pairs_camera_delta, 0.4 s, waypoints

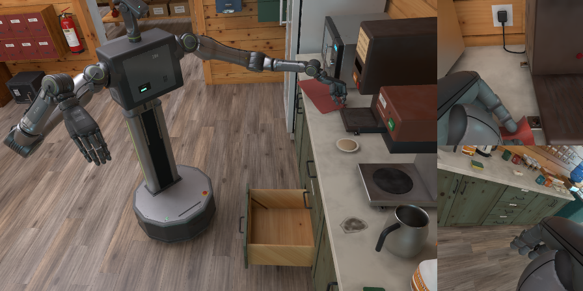R -422 11 1135, 9 77 63, 63 44 -64, 114, tips 18 -13 147, 25 124 148, 5 125 149, -15 125 145, -33 123 122. L 680 -244 1808, 21 97 14, -97 22 -6, 3, tips 18 -41 148, 19 -71 149, 7 -52 88, -12 -48 78, -25 -47 71. Camera 1947, -10 -77 -63

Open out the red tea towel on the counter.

R: position x=+0 y=+0 z=+0 rotation rx=+0.0 ry=+0.1 rz=+0.0 | L: position x=+3 y=-6 z=+5 rotation rx=-0.2 ry=-0.2 rz=+0.4 grip=+3 thumb thumb_x=+0 thumb_y=+3 thumb_z=+0 index index_x=-1 index_y=-3 index_z=+0 middle middle_x=+0 middle_y=+0 middle_z=+0 ring ring_x=+0 ring_y=+0 ring_z=+0 little little_x=+0 little_y=+0 little_z=-1
